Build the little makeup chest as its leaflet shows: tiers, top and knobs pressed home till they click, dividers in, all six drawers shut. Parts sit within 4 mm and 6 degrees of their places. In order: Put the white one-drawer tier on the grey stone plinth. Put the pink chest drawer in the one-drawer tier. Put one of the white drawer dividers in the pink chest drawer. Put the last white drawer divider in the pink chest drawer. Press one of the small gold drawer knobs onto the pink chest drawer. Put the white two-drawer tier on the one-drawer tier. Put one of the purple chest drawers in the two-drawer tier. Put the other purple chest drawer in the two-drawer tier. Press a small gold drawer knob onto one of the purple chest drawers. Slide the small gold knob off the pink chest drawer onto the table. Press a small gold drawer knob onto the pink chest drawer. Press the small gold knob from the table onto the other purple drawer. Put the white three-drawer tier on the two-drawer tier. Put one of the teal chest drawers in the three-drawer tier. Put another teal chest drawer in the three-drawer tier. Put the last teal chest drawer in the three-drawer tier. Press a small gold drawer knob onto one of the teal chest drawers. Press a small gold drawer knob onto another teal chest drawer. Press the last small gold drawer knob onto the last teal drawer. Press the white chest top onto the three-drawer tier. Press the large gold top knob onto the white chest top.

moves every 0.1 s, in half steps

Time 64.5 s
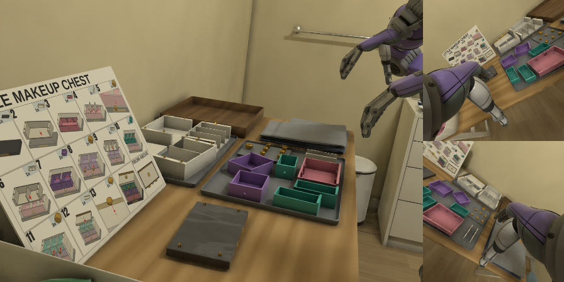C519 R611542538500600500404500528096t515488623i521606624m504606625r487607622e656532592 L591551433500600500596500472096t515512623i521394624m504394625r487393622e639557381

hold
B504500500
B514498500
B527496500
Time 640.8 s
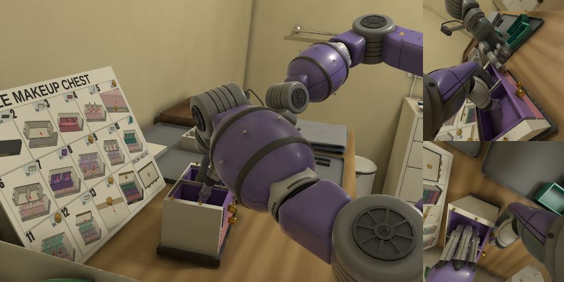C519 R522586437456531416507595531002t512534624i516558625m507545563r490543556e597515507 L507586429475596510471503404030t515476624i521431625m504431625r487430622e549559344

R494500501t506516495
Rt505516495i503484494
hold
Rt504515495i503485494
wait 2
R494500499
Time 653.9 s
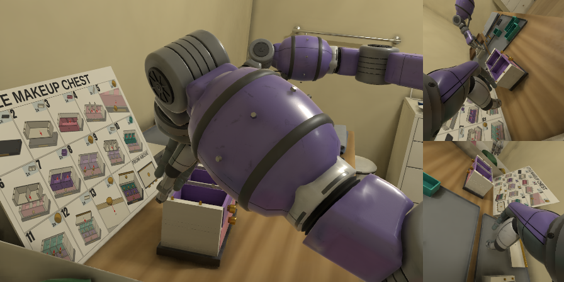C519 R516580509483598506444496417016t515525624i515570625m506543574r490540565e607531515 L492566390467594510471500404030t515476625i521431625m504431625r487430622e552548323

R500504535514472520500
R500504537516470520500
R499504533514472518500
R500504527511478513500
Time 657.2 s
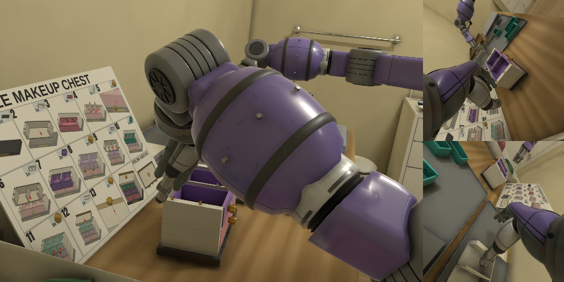C519 R513581530462592513470501405096t515488623i521606624m504606625r488607621e604534525 L492566389467594510471500404030t515476625i521431625m504431625r487430622e554548326

L507500469 B508486500
L507500469 B508486500
L506500466 B508485500
L508502467 B508485500
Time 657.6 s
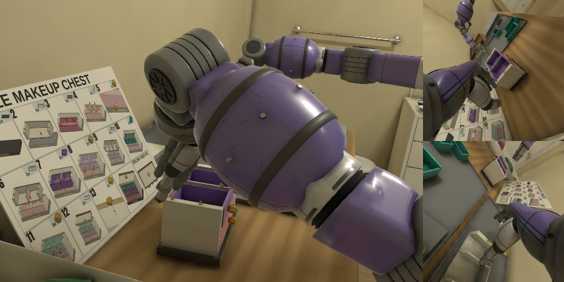C519 R511581537462592513470501405096t515488623i521606624m504606625r488607621e603534532 L492566389467594510471501404030t515476625i521431625m504431625r487430622e555548329

L507500469 B508485500
L508500467 B508486500
L508500467 B507486500
L507500471 B507486500
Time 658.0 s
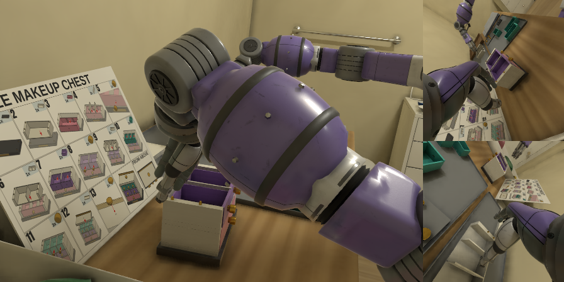C519 R510581544462592513470501405096t515488623i521606624m504606625r488607621e601534539 L492566389467594510471501404030t515476625i521431625m504431625r487430622e557547331

L507500471 B507487500
L506500473 B507487500
L504500472e514488483 B506488500
L505500477 B506489500
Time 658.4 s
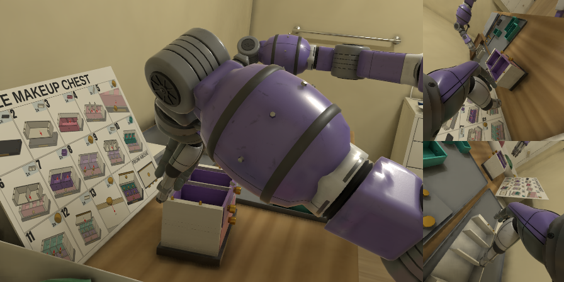C519 R509581550462592513470501405096t515488623i521606624m504606625r488607621e600533545 L492566390467594510471500404030t515476625i521431625m504431625r487430622e559546334

L505500479 B506490500
L505502481 B505491500
L502500482 B504493500
L503498486 B503494500
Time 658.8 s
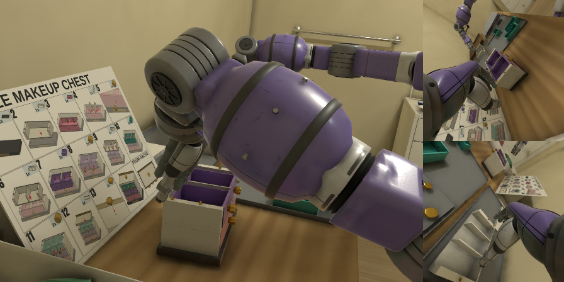C519 R508581555462592513470500405096t515488623i521606624m504606625r488607621e599533550 L492566390467594510471500404030t515476625i521431625m504431625r487430622e560545336

L503500488 B502495500
L502500492 B502496500
L501500496
hold
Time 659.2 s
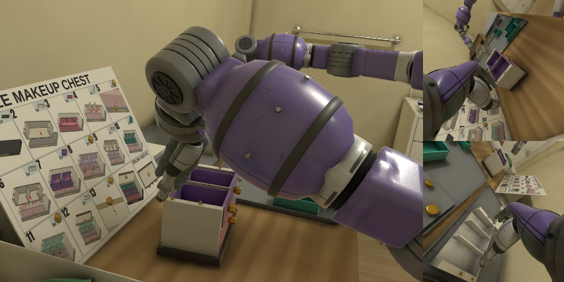C519 R507581557462592513470500405096t515488623i521606624m504606625r488607621e599533552 L492566390467594510471500404030t515476625i521431625m504431625r487430622e560545337

hold
L500500498
hold
hold
R500502500t500503501m500499500r500499500
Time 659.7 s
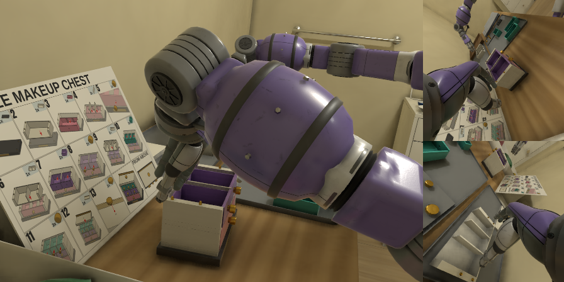C519 R507581556462592513470501405096t515488623i521606624m504606625r488607621e599533551 L492566390467594510471500404030t515476625i521431625m504431625r487430622e560545337

R500508500t500509501i500494501m500493500r500493500
R502516500i500489501m500488500r500488500
R501524502i500493500m500489500r500489500
R501532502t500504500i500495500m500495500r500495500
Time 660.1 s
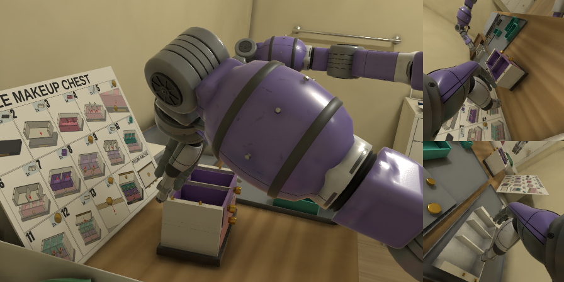C519 R508584557462592513470501405084t515497624i521596625m504595625r488596621e599535551 L492566390467594510471500404030t515476625i521431625m504431625r487430622e560545337

R500536502500500502500t500506501i500497501r500498500
R500536502t501516501i500491501m500496500
R502532500t500504500i500498500m500498500
R502528499t501509500i500495500m500496500
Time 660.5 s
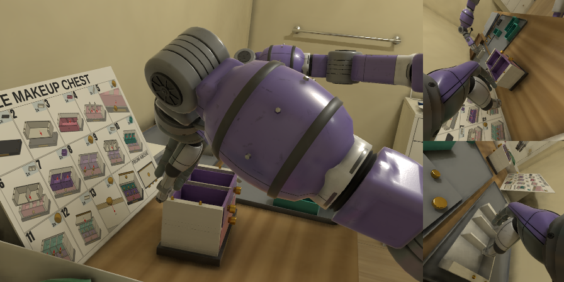C519 R508592557461591512470500405067t515508625i521590626m504592625r488594621e598539551 L492566390467594510471500404030t515476625i521431625m504431625r487430622e560545337

R502524500t500492499i500504499m500502500
R500522500m500502500
R500522500
R500520500i500501500
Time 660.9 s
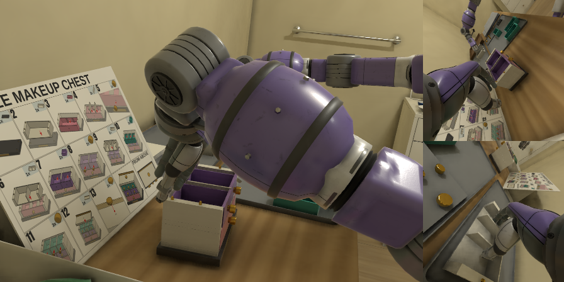C519 R508597557461591512470500405077t515501624i521593625m504593625r488594621e598541550 L492566390467594510471500404030t515476625i521431625m504431625r487430622e560545337

R500516500
R500512500
R500508500
hold
